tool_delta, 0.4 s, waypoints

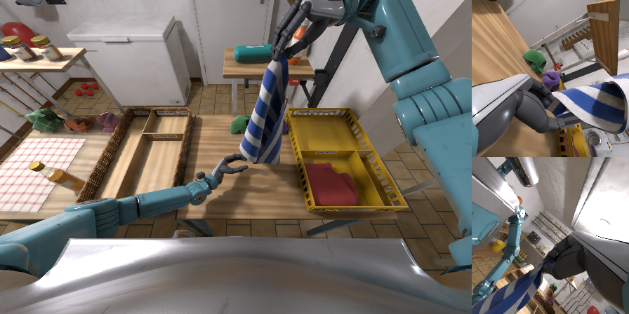R 96 169 369, -59 77 -24, -71 -64 -29, 0, tips 17 43 123, 21 56 125, 5 47 126. L 32 547 325, 98 -18 11, 4 -32 -94, 42, tips 15 -18 124, 21 -75 125, 4 -75 125. Base. Head 0 57. Camera 661, 0 84 54, 100 0 0

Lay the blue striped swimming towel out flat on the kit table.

R500500500500500501500t502527486i499479490m501489493 L494497506501504497501t500500500i500500500m500499500 B500499500
